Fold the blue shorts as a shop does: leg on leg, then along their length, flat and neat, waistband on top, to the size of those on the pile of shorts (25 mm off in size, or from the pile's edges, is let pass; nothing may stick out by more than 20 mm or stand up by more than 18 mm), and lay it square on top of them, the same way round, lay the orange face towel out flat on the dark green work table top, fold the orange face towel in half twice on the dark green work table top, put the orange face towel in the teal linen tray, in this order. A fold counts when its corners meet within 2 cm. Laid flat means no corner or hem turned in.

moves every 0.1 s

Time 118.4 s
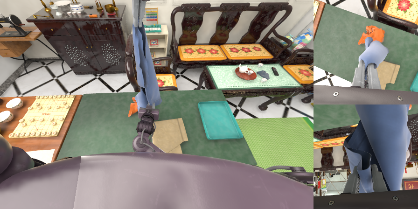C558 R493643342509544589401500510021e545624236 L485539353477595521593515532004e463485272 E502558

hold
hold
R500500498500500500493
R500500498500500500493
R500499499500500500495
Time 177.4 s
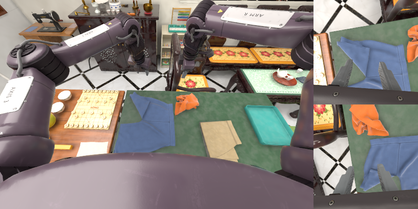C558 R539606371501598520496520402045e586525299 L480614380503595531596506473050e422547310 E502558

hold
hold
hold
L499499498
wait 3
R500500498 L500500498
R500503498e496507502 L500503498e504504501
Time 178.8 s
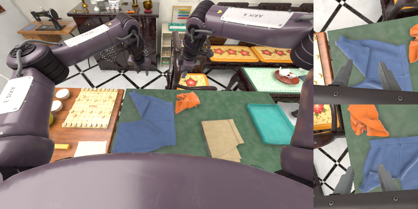C558 R539607371501598520496520402045e586526300 L480614380503595531596506473050e422548310 E502558

R500522498e497523503 L500523498e504521501
R500522498e496522503 L500522498e504521501
R500518498e496520502 L500517498e504520501
R500517498e496520502 L500517498e504519501
R500518498e496522502 L499518499e504520501
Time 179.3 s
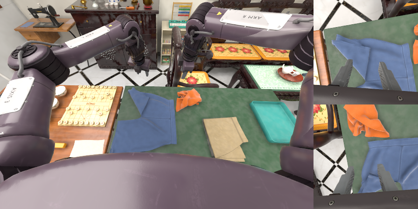C558 R539608371501598521496521402045e586526300 L480615380503595531596506473050e422548310 E502558

R500522499e496524503 L499521499e504522501
R500521499e496523503 L500520499e504522501
R500518499e496521502 L500519498e504520501
R500518498e496521502 L500519498e504521501
R500519498e496522502 L500519498e504521501
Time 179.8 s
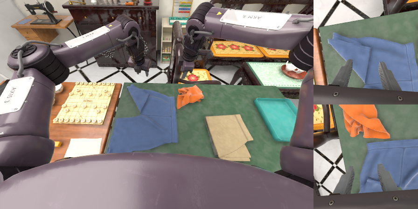C558 R539608371501598520496520402045e586526300 L479615380503595531596506473050e422548310 E502558

R500520498e497523502 L500520498e504522501
R500521499e497523502 L500521499e504522501
R500521499e496522502 L500520499e504521501
R500521499e496523502 L500520499e504522501
R500520498e497524502 L500521498e503523501
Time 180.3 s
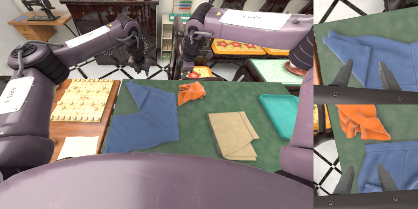C558 R539608371501598520496520402045e585525300 L480615380503595531596506473050e422547310 E502558

R500520498e497524502 L500521498e503523501
R500521498e497523502 L499520498e503522501
R500520499e497522502 L499520499e504521501
R500519499e497522502 L500520499e504521501
R500519499e497522502 L500519498e504521501
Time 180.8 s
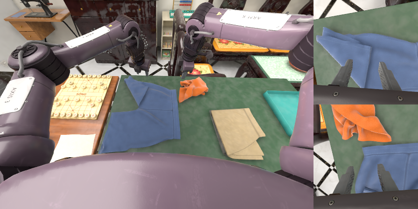C558 R540608371500598521496521402045e586527300 L479616380503595531596506473050e422549310 E502558

R500520498e497522502 L500519498e503521501
R500519498e497521502 L500519499e504520501
R500518499e496520502 L500518499e504520501
R500518499e496520502 L500517499e504520501
R500518499e497521502 L500518498e503520501
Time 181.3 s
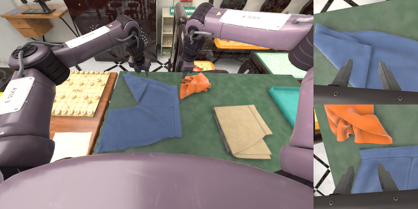C558 R539608371501598520496520402045e585527300 L479615380503595531596506473050e422549310 E502558

R500517498e497521502 L500517498e503519501
R500515498e497519501 L500515499e503518501
R500510499e496516501 L500510499e504515501
R500505499 L500505498
L500502498
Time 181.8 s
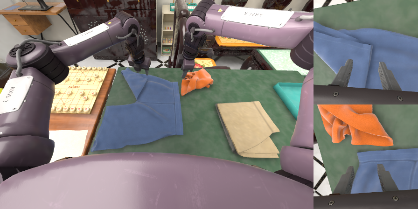C558 R539606371500598520496520402045e585525300 L480613380503595531596506473050e422547310 E502558

R500500498
hold
hold
hold
R500500499 L500505501497500500500e510498503
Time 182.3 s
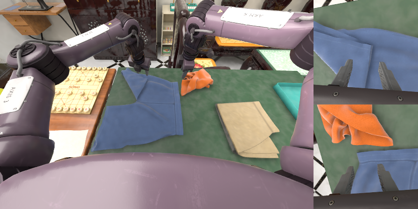C558 R540606371501598520496520402045e586525300 L480614380503595530596506473050e422547310 E502558

L501512504495499500500e518496505
L502519507493499500500e525495506
L502523509491499500500e535497507
L502525509490498500500e544502507
L503525507490498500500
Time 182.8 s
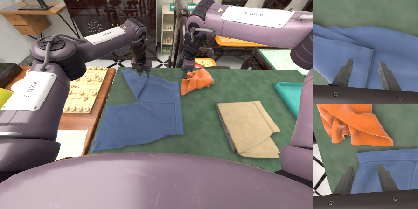C558 R539606371501598520496520402045e585525300 L481625385502599514597501475050e437544313 E502558

L503519505494499500500e541509503
L501516502497500500500
L499513501
L499512499
L498512498
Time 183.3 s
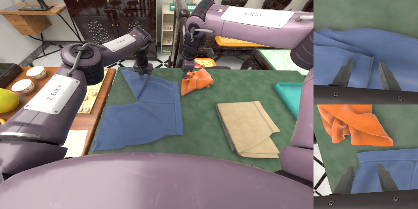C558 R539606371500598521496521402045e585525300 L481634387503600509597500475050e449549314 E502558

L499511498
L499509498
L499506498
L499503497
hold
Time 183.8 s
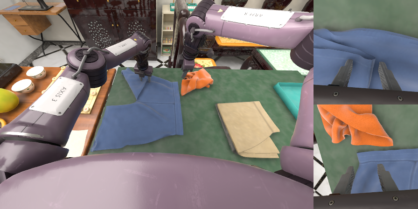C558 R539606371500598520496520402045e585525300 L481638387502600510597500475050e451552314 E502558

hold
L499499497500500500490
L499499497500500500490
L499499497500500500490
hold
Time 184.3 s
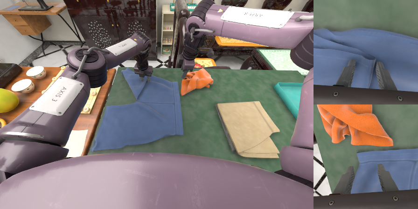C558 R539606371500598520496520402045e585525300 L481638387502600509597500475040e451552314 E502558

hold
hold
L499500497500500500492
hold
hold
hold
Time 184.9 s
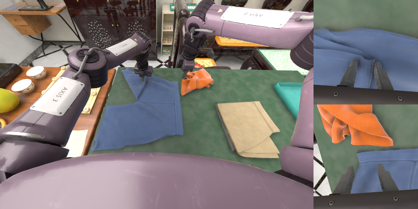C558 R539606371500598520496520402045e585525300 L481638387502600509597500475032e451552314 E502558

L499499497501500499492
hold
L499499497500500500500
hold
L500499497
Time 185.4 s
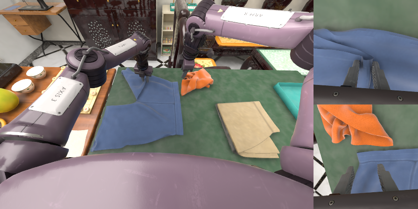C558 R539606371500598520496520402045e585525300 L481638387503599510597500475024e451552314 E502558

hold
L499499497500500500491
hold
hold
hold
hold
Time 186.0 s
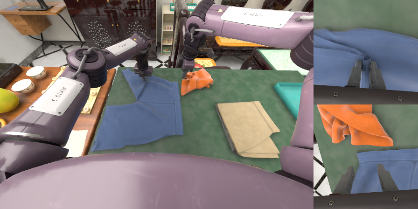C558 R539606371500598520496520402045e585525300 L481638387503600510597500475015e451552314 E502558

hold
hold
hold
L499499497500500500494
hold
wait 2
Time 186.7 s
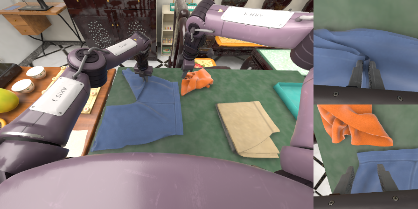C558 R539606371500598520496520402045e585525300 L481638387503600509597500475012e451552314 E502558

L499499497500500500494
L499499497500500500494
L499500497500499500495
L499500497501499500495
L499499496501500500495
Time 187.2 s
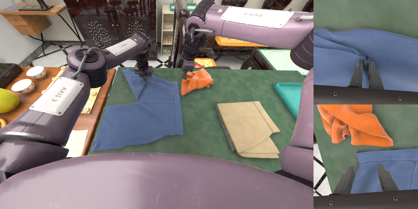C558 R539606371500598520496520402045e585525300 L481638387502599510597500475009e451552314 E502558

hold
L499499497
hold
hold
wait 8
L498499496
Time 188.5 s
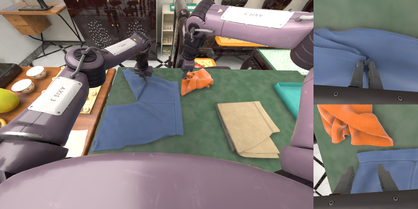C558 R539606371500598520496520402045e585525300 L481638387502599510597500475008e450552314 E502558

hold
hold
hold
L497497497500499500500
L494493496500498500500
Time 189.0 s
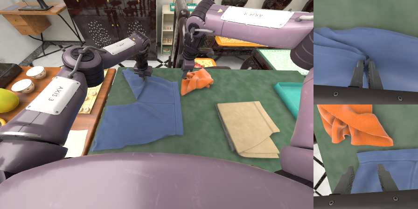C558 R539606371500598520496520402045e585525300 L480637387502599510597500476008e448552314 E502558

L491488495500496500500
L490486494499496500500
L488484494499495500500
L489484494500495500500
L492487494500496500500e492491500
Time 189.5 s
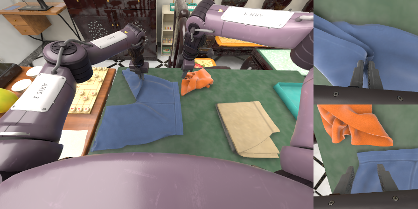C558 R539606371500598520496520402045e585525300 L476631385502599510599500483008e441547314 E502558

L494491495
L497494497500499500500
L499498498
hold
hold
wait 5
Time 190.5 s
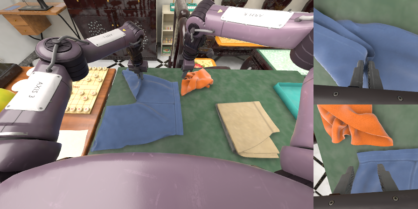C558 R539606371500598520496520402045e585525300 L474628385501600510599500485008e439545313 E502558

L495495497500496499500e498495500
L490490495501493499500
L483485492501489499500e480485495
L477484489501486498500
L475481489501485498500
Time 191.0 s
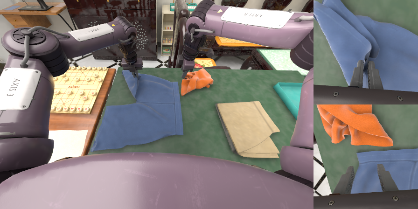C558 R539606371500598520496520402045e585525300 L466622382502599512600498504008e429539311 E502558

L475482489501485498500e475491491
L476486489501485498500e478489491
L476491489501485498500
L476497488500485498500e480497491
L476502487499485498500
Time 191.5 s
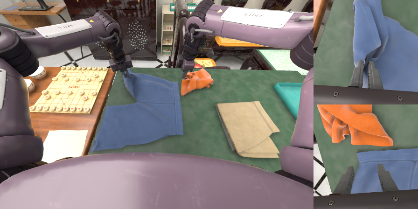C558 R540606371501598520496520402045e586525300 L453617376502599514594494533008e414535305 E502558

L476503487500485498500
L477506487500485498500
L479511487499486498500
L482517488498487498500
L483521489499488499500
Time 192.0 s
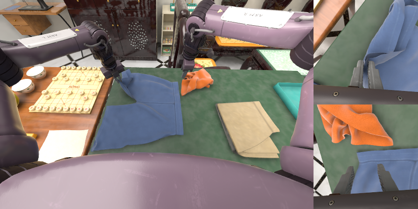C558 R540606371501598520496521402045e586525300 L441624370502599513582491557009e403538300 E502558

L484523490499488499500
L485524490499488499500
L486523489499488499500
L488519490499491499500e493520496
L491513493499493499500e494521497
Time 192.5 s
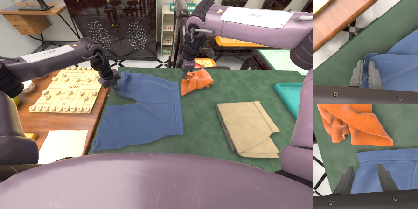C558 R540606371501598520496520402045e586525300 L434635366501599511570491571009e397547296 E502558

L495507496
hold
hold
hold
hold
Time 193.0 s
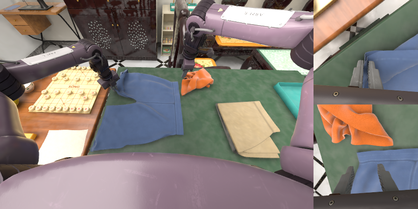C558 R540606371501598520496520402045e586525300 L433636365501599511567491574009e396549295 E502558

hold
L501499499
L502498499
hold
hold
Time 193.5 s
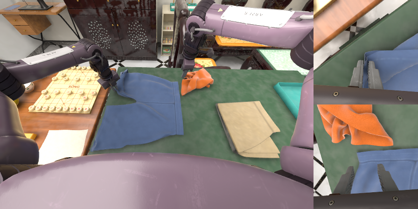C558 R540606371501598520496520402045e586525300 L433636365501599511567491574009e396549295 E502558

hold
hold
hold
L497500498
L493500496
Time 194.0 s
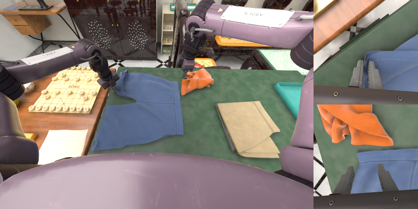C558 R540606371501598520496520402045e586525300 L432636365501599511567491573009e396549295 E502558

L490500495
L490499495500500500515
L495499496500500500503
L499499498500500500515
hold
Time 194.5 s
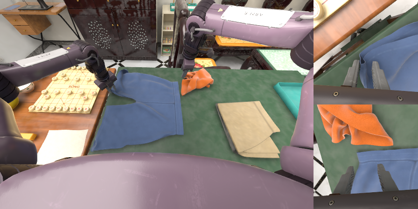C558 R540606371501598520496520402045e586525300 L429637363501599511567491573023e394549293 E502558

L501499499500500500512
hold
hold
hold
hold
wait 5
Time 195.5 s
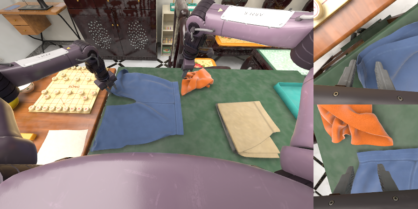C558 R540606371501598520496520402045e586525300 L429637363501599511567491573036e394549293 E502558

L500492499501502500504
L499484499501504501503
L499476500501507501500
L499471501502509501505
L499473502502510501500e500487499
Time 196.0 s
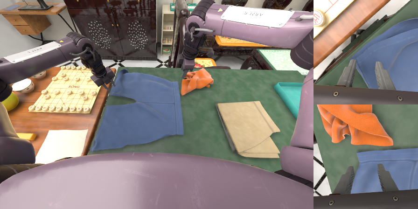C558 R540606371501598520496520402045e586525300 L428629364502599512573491568037e392546291 E502558

L499477504502511501500
L499485508502513502503e505488504
L498491510503514503505
L498494511503514503500
L498495511503514502500
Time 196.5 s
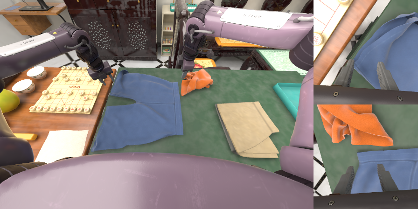C558 R540607371501598520496520402045e586525300 L427622368501599516587491548044e393542292 E502558

L499495512503515502500
L499496512503515503503
L499496511503514503500
L499495511503514502500
L499495511503514502500
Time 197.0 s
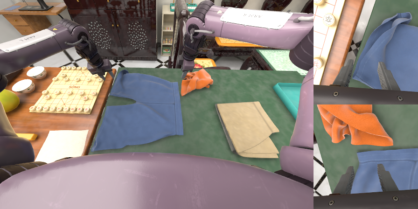C558 R540607371501598520496520402045e586525300 L426619375503598521598493519047e395540293 E502558

L499495511503514503503
L499494511503514503500
L499494511503515502500
L499495511503515502500e509495506
L499495511503514503503
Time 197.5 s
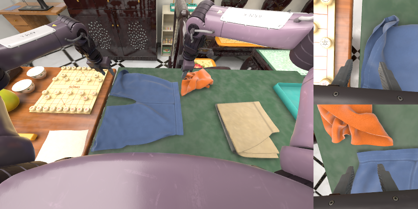C558 R540606371501598521496521402045e586525300 L425617382505597525600497491050e397538295 E502558

L499494511503514503500
L500494511503514502500
L500496510503514502500
L500497510503514503500
L500497510503514503500
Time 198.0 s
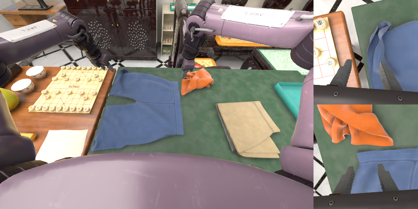C558 R540605371501598521496521402045e586525300 L424614389508596529593503464053e400536297 E502558

L501497509503514502505
L502498509504514502500
L502500509505514503500
L502500509505514503500
L502500508505514502500
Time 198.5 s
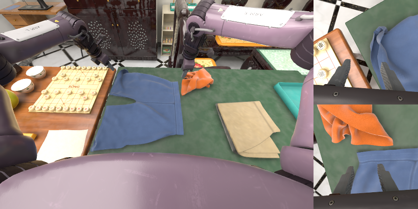C558 R540605371501598520496520402045e586525300 L424614395512594533580511441058e402536298 E502558

L503501508505514502497
L503501508505514502500
L504501508505514502500
L504501508505514502507e508500506
L504501508505514502500
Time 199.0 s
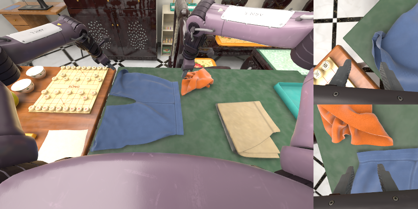C558 R540606371501598520496521402045e586525300 L426615400518591537561520423055e403537300 E502558

L503500508505513502500
L503501507504513503500
L503500507504513503500
L503500505504511502500
L502500503503508501500
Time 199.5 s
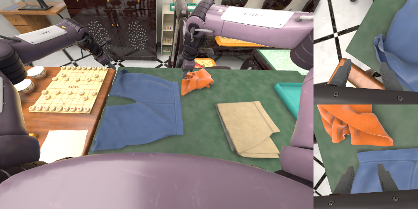C558 R540606371501598520496520402045e586525300 L427616405523589539539528413055e406538301 E502558

L501499501502504500500
hold
hold
L501499498
hold
hold
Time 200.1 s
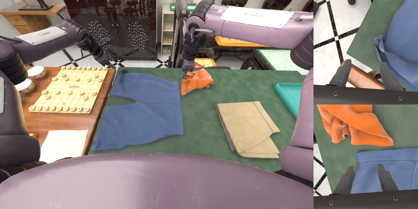C558 R540606371501598520496520402045e586525300 L427616405525588540536530412055e406538302 E502558

R499506501499500500500 L504501498499498499500
R498513504497499500500 L508503498499496498497
R496520508495498500500 L512506498498494497507
R495524510494498500500 L515508498497493496505
R495527511494498500500 L517508498497492496500
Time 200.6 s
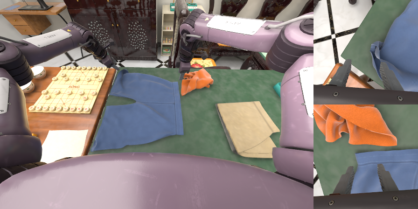C558 R538616375500599512499512401045e578530304 L433620405526589539546524415054e407540303 E502558

R496527512494498500504 L517507497498492496490
R496526511493498500500 L517506496498492496495
R496524509494498500500 L516507497497492496500
R497521507496498500500 L514508498498493497500
R498518505497499500504 L511508500499495498500
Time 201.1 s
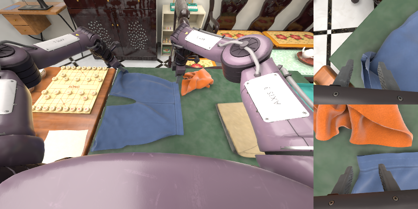C558 R535628381500600501502501400049e558542309 L440624404526588539559518421047e409544304 E502558

R499515503499499500497 L508509501
R499512501 L506508503
R501511498 L506509503500500500500
R501511496 L505510503
R502511496 L505510503
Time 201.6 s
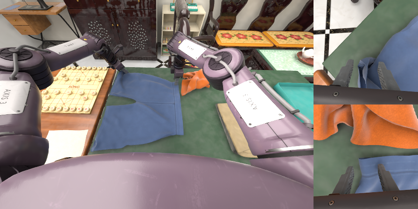C558 R534636383500600500503500400046e549550309 L444631407526588539561516422047e413548306 E502558

R501511496 L505510503
R501509496 L504508502
R501505497 L502506501
R501502496
hold
